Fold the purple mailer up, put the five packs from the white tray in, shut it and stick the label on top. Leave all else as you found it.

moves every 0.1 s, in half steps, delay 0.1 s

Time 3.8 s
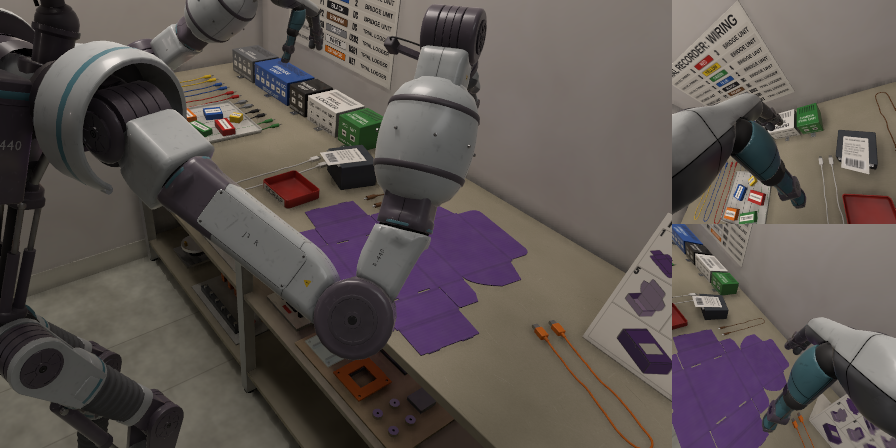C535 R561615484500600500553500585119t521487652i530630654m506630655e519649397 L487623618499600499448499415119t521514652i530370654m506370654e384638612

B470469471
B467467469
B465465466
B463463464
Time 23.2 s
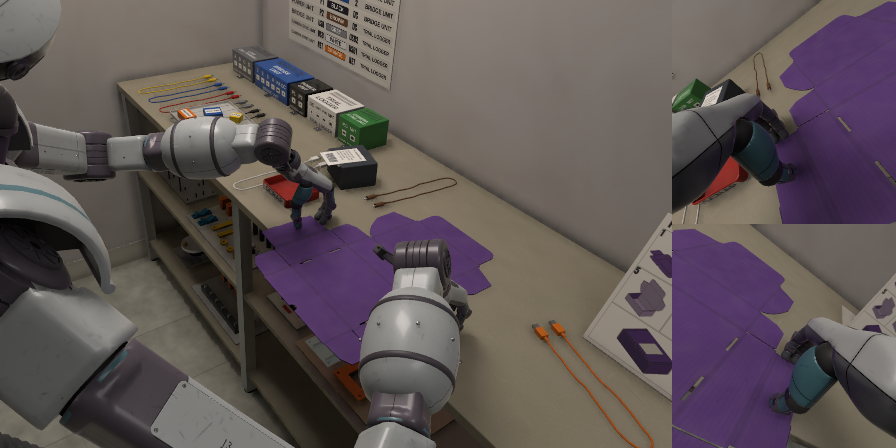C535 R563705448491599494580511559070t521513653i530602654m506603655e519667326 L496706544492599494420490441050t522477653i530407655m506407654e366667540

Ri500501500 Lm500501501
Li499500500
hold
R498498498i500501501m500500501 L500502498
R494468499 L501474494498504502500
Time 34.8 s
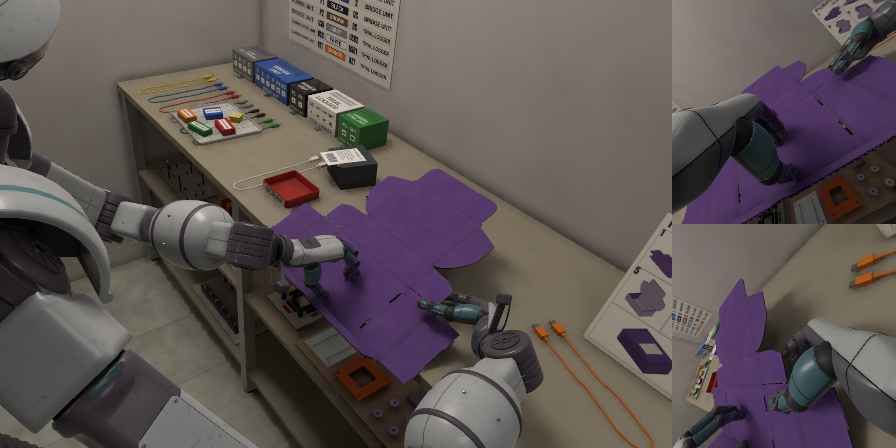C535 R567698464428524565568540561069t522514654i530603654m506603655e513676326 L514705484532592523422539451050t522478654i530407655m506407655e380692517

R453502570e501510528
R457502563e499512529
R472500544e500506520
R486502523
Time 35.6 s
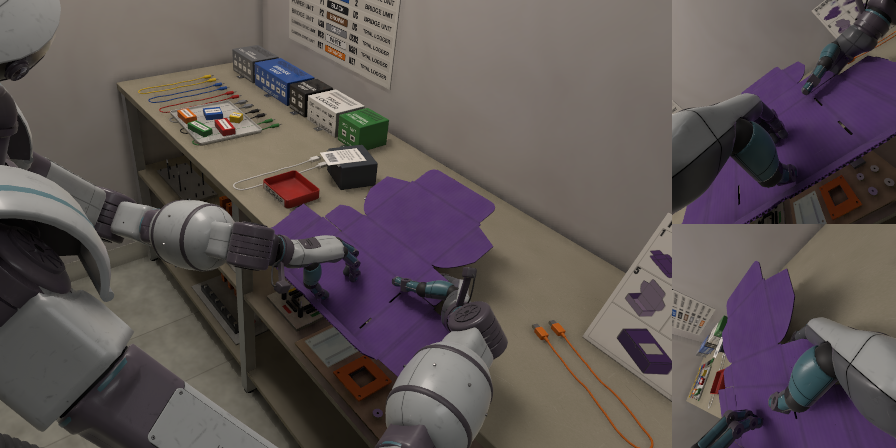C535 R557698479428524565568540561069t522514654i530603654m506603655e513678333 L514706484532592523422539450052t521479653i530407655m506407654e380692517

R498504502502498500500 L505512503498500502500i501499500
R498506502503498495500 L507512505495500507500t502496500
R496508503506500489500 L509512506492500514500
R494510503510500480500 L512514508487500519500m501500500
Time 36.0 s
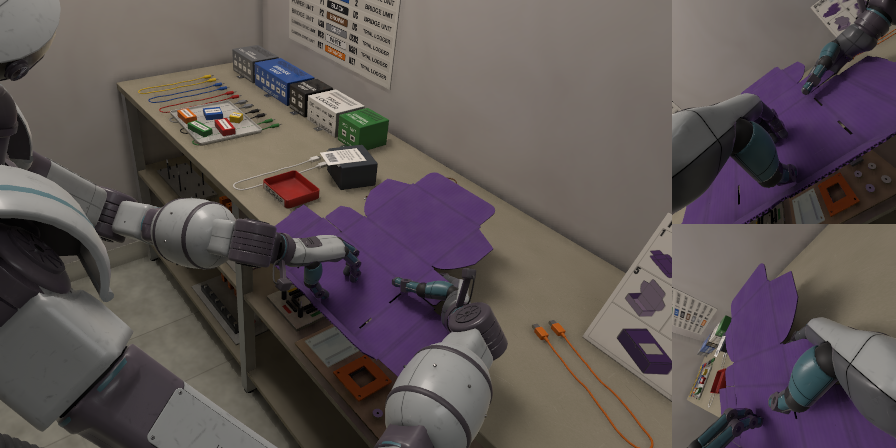C535 R557698479428525565569537562069t522514654i530603654m506603655e512679333 L514706484529593520421535450052t521478653i530406655m505406654e380691517

R493512503513500475500 L512514510484500523500
R493514503513500473500 L512516510481500528500t501496501m501501501
R493512505512500477500 L512518508481500528500e541484502
R493506505509500484500i501498501 L509518506481500528500t501496500
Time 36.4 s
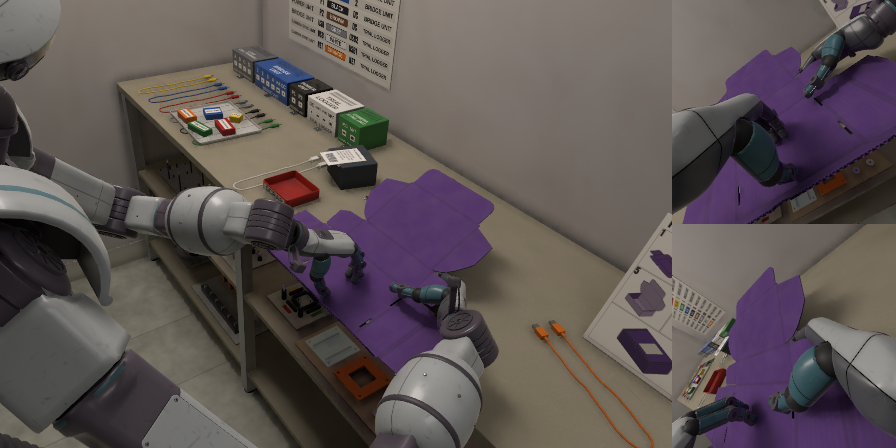C535 R556701479433532567574520565070t522514654i529605654m506603655e509682332 L516706485514599510417517447048t522476653i530407654m506407654e387689518

R488498502509500484500 L507522505483500526500t499501500
R482488500510500480500 L505526503486500521500i500499501m500499501
R475486495513500473500 L502528500489502516500t499503500i500498501m500498501
R470486492518502466500i502497500 Lt499502500
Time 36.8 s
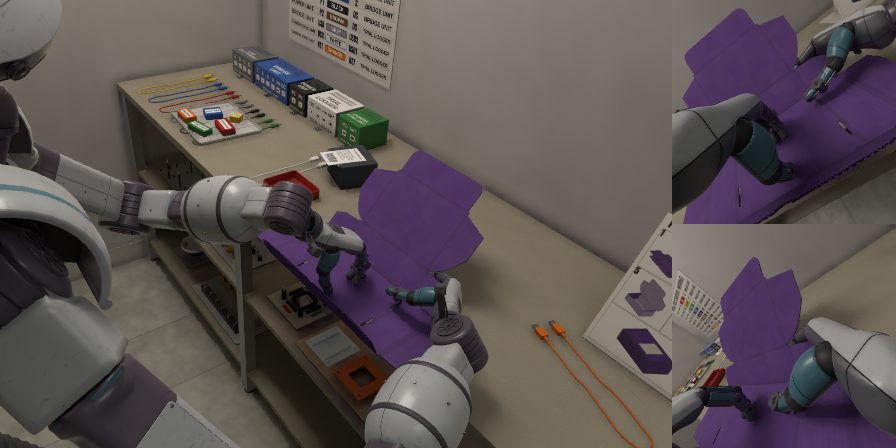C535 R554701479437535569576508565070t522513654i529604655m506603655e505685330 L517706486502600500416502445047t522476653i530408654m506408654e393686518

R472492491519502460500e460530473 Li500498501
R476498492518502458500i503497500e457532480 Lm500497501
R481504496516502458500i503497500 Li500498501
R481510498514502459500
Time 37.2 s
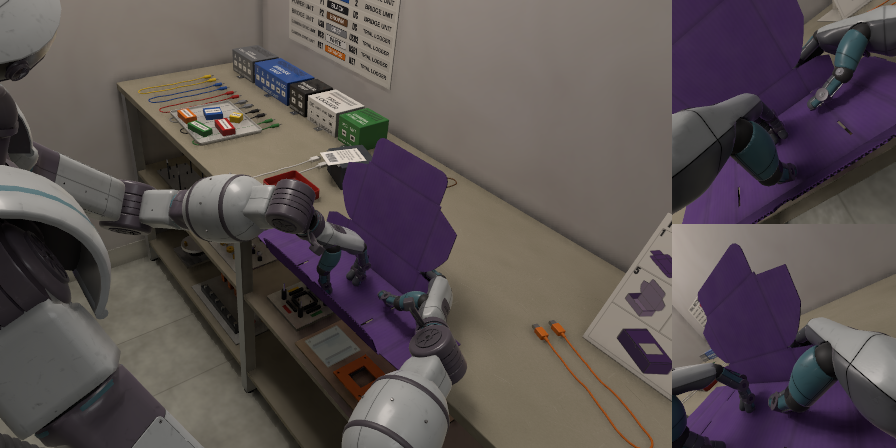C535 R550700477448541575576481562070t522513654i530604655m506603655e498691325 L517706485501600499416500445049t521477653i529408654m505408654e394686518

R482510500513502461500i502497500
R485510499510502466500 Li501497501
R492510500505502475500 Lm501498501
Ri500499500 Li501498500
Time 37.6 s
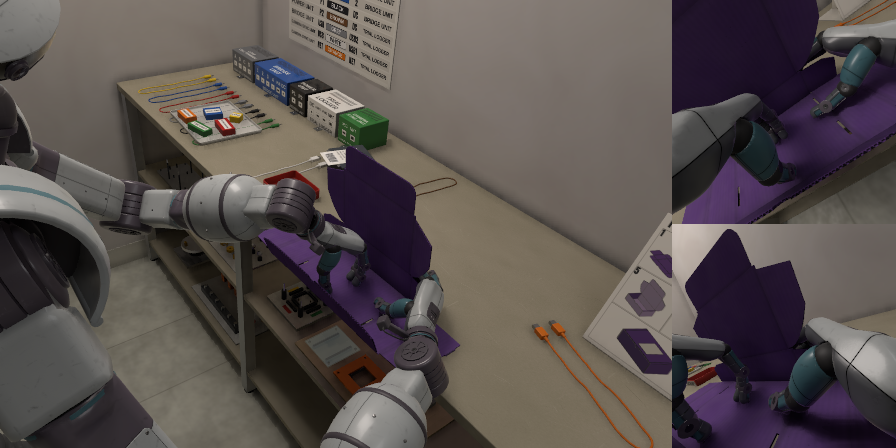C535 R547702476460545580570459558068t522514654i531601655m506603655e488698325 L517706485500600499416499445049t521476653i529407655m506407654e394686518

Rt498499500i499500500
Rt498498499 Lt500502500
Rt497498499i499501500
hold
R501504506i500501500 Li501498501
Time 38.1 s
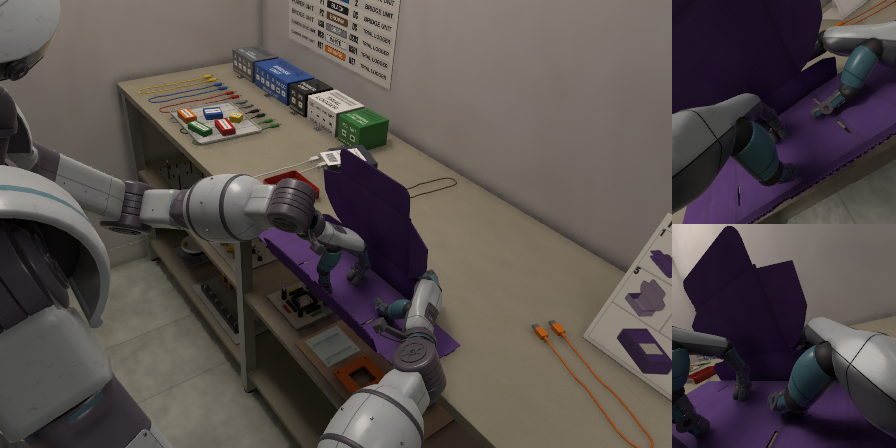C535 R547702476462546580569456558069t523514653i530602655m506603655e486700325 L517706485500600499416499445049t522476653i530407654m506407654e394686518

R505508507t496498500i500501500
R507518505t496498500 Lt499503501
R505528503i500501500 Lt499503500
R504538501t494498500
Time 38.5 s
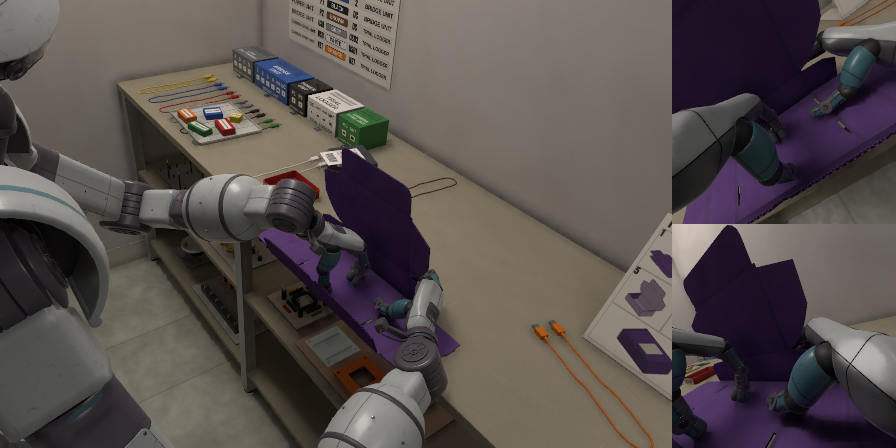C535 R548703476461546580569456558070t526513653i530603655m506603655e487700326 L516706485500600499416499445049t522476653i530406655m506406654e394686518

R504544501t491497500 Lm500499501
R502544502t486495500
R501540504t484492500 L502522498i501499500
R501538506t482489500 L502512500i501500500
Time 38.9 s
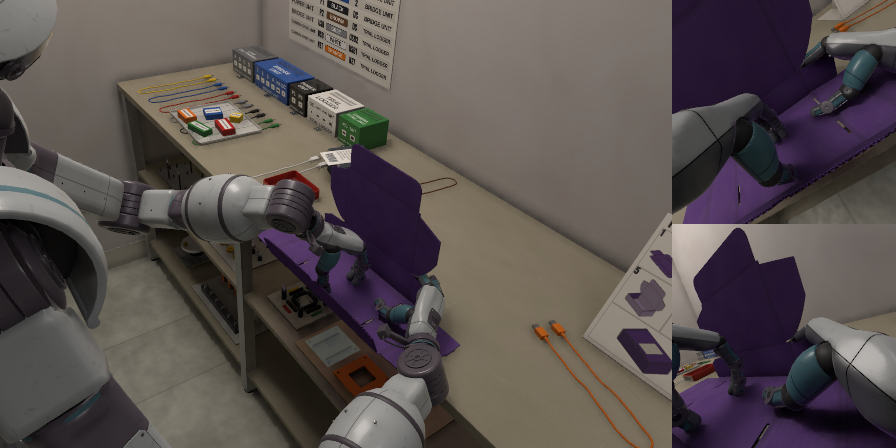C535 R549706475460546580569457559065t535519653i530605655m506603655e486701327 L516706485500600499416500445052t521478653i530406655m506405655e394686518

Rt480487500i500498500 L500498502
Rt472487499i499497500 L498466509t500500501m499502501
Rt469486498i499496500 L493432518t500499500i500501499e514472522
Rt470484498 L486406531i499501500m500502499e513460534
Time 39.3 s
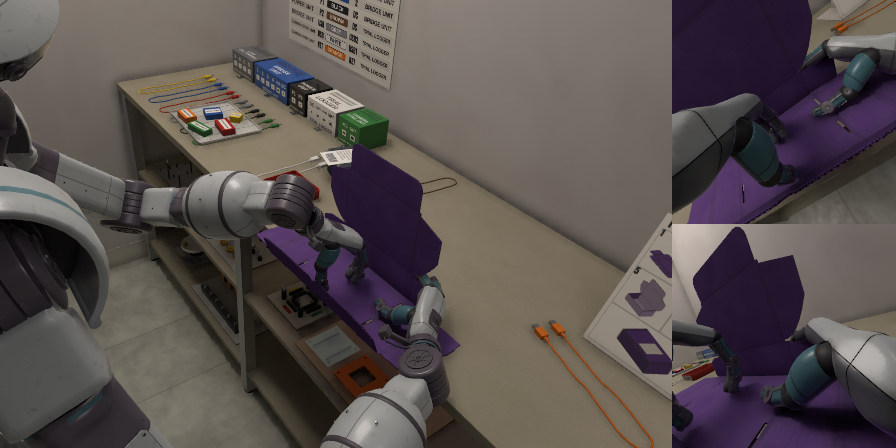C535 R549706475460546580569458559065t537518653i531605654m506603655e486701327 L515702485499600499416498446053t521479653i531406655m506406656e395686518

Rt468484497i499496500 L474406546496500501500i499501500e495460540
Rt465483497 L464420566489498494500t500499500e459472543
Rt463483496 L457442584479498488500
Rt464482497 L453474595472496481500
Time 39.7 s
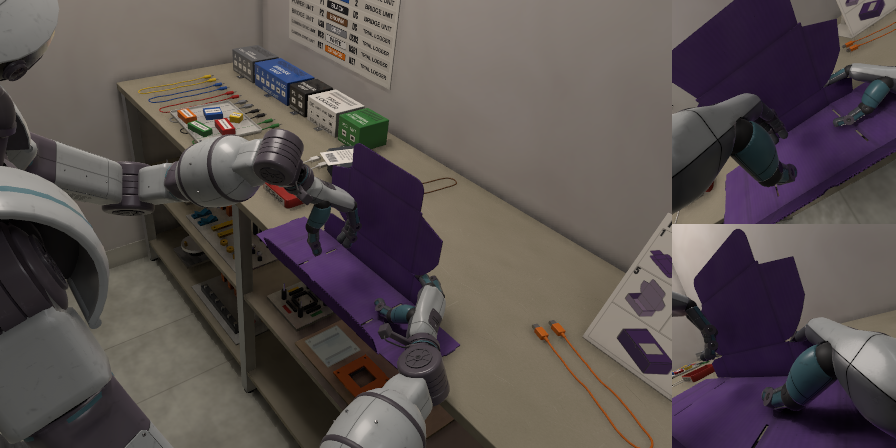C535 R549706475460545580570458558066t535517653i530603654m506603655e486700327 L509684495502600494416498445050t521478653i530407655m506407655e393679526

Rt463481496 L454494599467496478500
Rt472487498 L454506599467496476500
Rt483493500m500499500 L456508598465496476500
Rt486499500i500496500m500498499 L456508598464496474500
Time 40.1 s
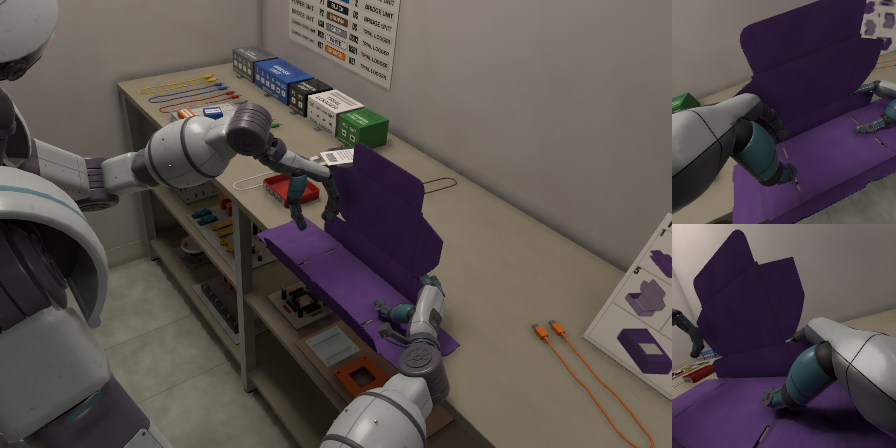C535 R549706475460545580570459558066t535517653i530603654m506603655e486700327 L499681512517595473417499444050t521477653i530407655m506407655e369680531

Rt486500500i500495500m500497499 L456508598464494474500
Rt485497500i500496500m500499499 L456510598466494474500
Rt484495500i500497500 L457512596467494476500
Rt484493501m500501501 L460516597465496476500
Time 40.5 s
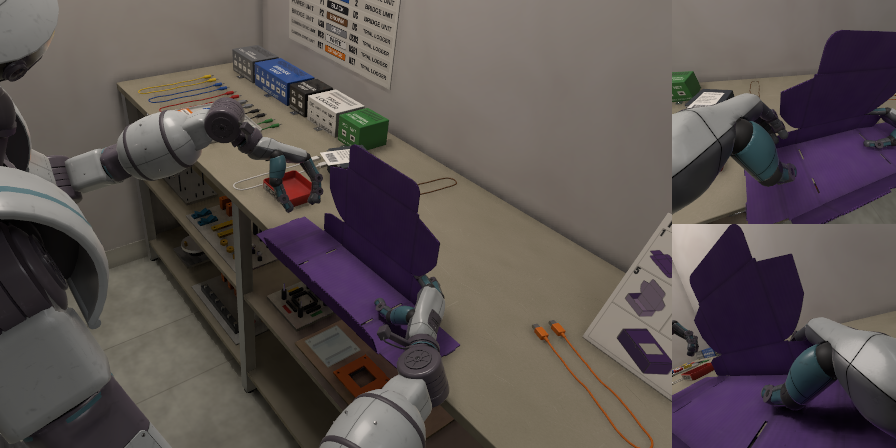C535 R549706475461546580569457559061t538520653i530602654m506601654e486701327 L490681530534582453419500441050t521477653i530407655m506407655e347681530

Ri499498501 L470524589467496478500
Rt483492501 L504546564476496482500
Ri499499501 L539566531486498489500
Ri500498500 L560574507
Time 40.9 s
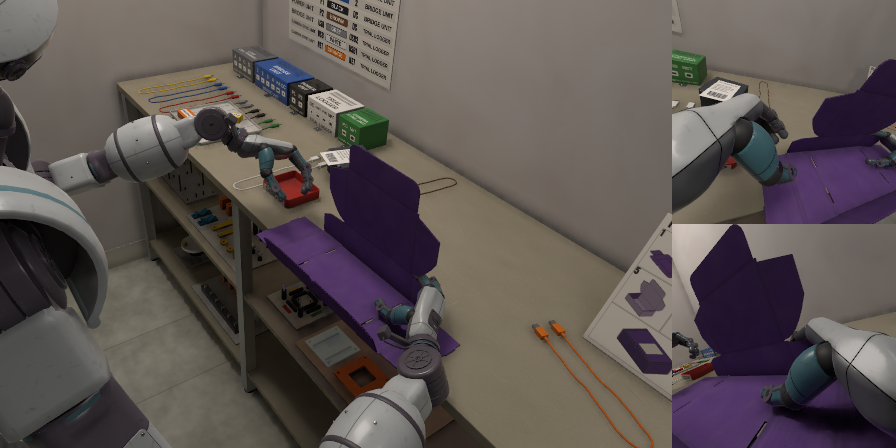C535 R549706475461546580569457558063t538519653i530603655m506602655e486701327 L487686544546566440420501440050t521477653i530407655m506407655e336683526

Rm500501500 L563568498498498500500
L550552496
L532536498
Rt483492501 L516520501
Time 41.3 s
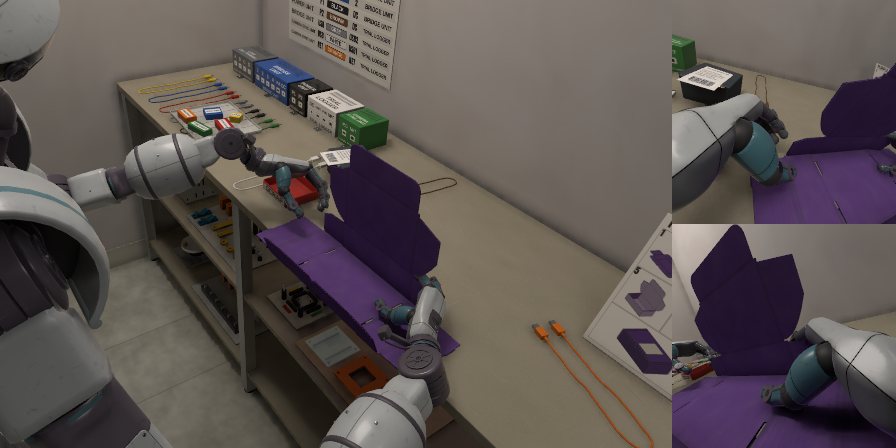C535 R549706475461546580569457559063t538519653i531603655m506603655e486701327 L497697544547564439421500439050t521477653i530407655m506407655e346689522

hold
Ri499499500
L504504501
hold
hold
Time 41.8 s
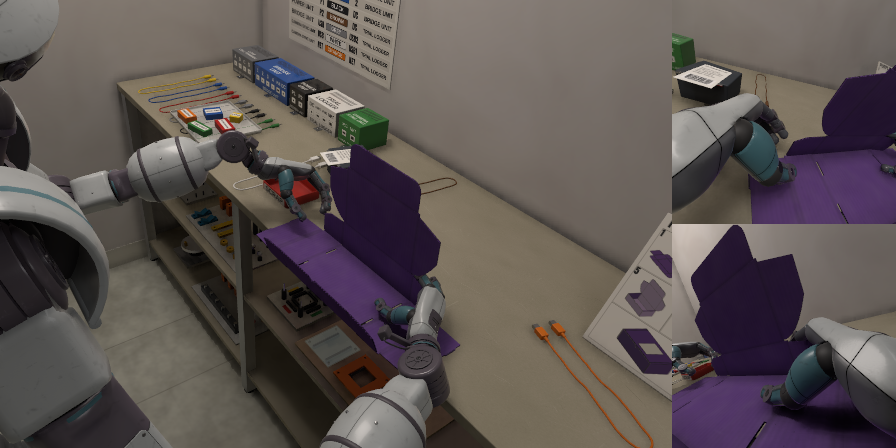C535 R549706475461546580569457559064t539519653i530604655m506603655e486701327 L498698544547564439421500439050t521477653i530407655m506407655e348689522

hold
L505508505
hold
L505508505
hold
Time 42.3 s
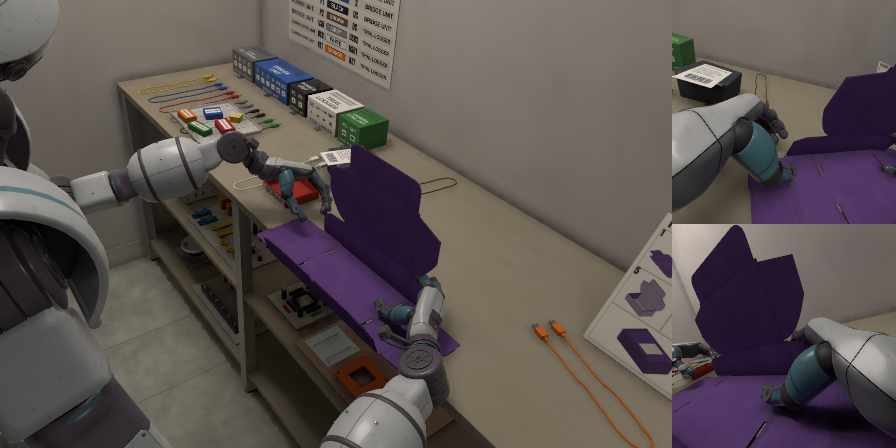C535 R549706475461546580569457559064t539519653i530604655m506603655e486701327 L499698544547564439421500439050t521477653i530407655m506407655e348690522

hold
hold
L518506486
L531508470
L535508450
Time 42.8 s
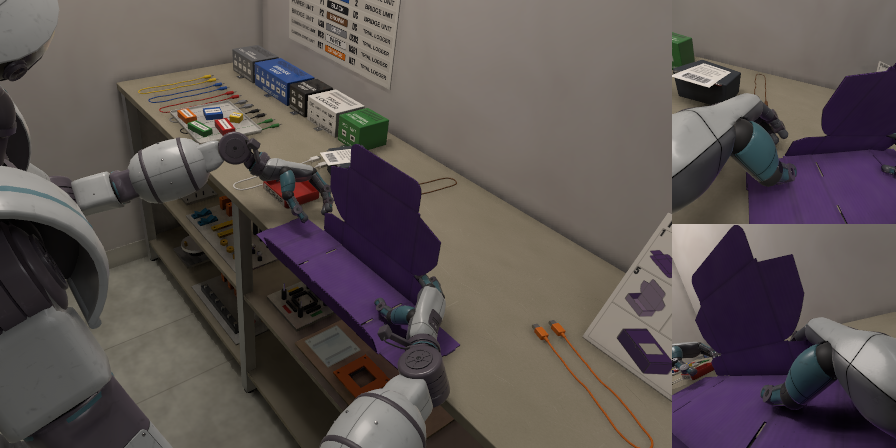C535 R549706475461546580569457559064t539519653i530604655m506603655e486701327 L500699542547564439421500439050t521477653i530407655m506407655e348690521

L525508440
L498506437
L474506438
L471504434
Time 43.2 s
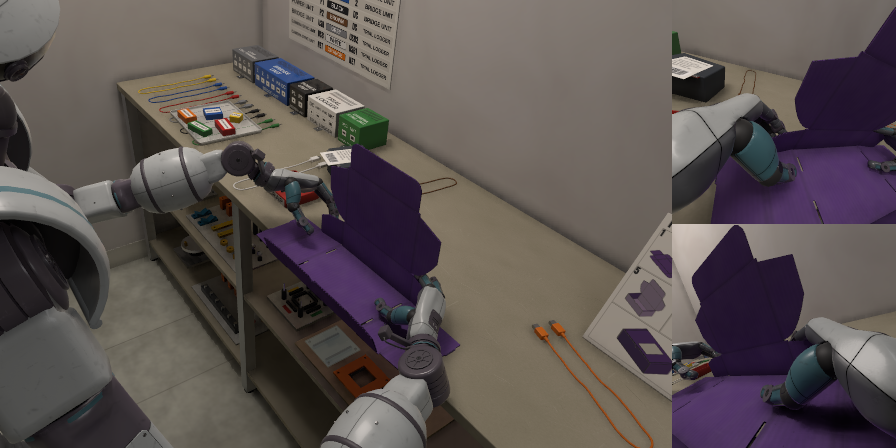C535 R549707475461546580569457559064t539519653i530604655m506603655e486701327 L502699530547565440421500439050t521477653i530406655m506407655e350693518

L486504427
L508504425498500500500
L524506426498498500500i501504499
L540506435498486500500
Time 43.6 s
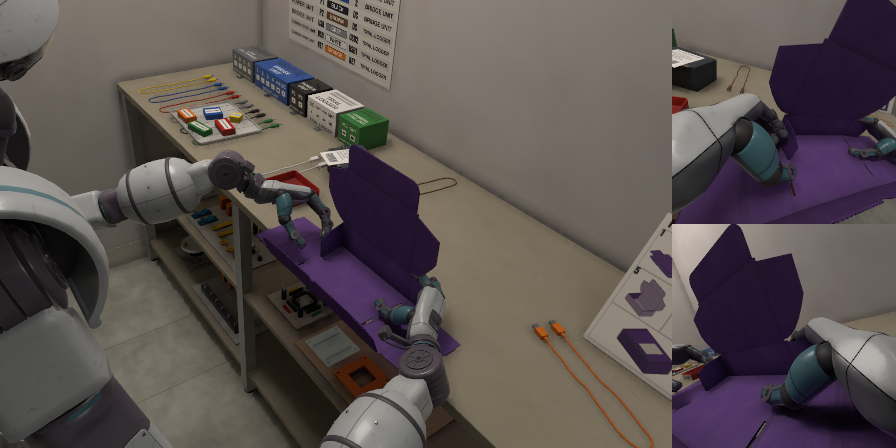C535 R549707475460546579569457559063t539520653i530604655m506603655e486701327 L500699516548564440422500438050t521477653i529406655m506407655e344697513

L549506448500476500500
L550504462500466500500
L544502477500464500500i500500501
L527502495500476500500i500499501
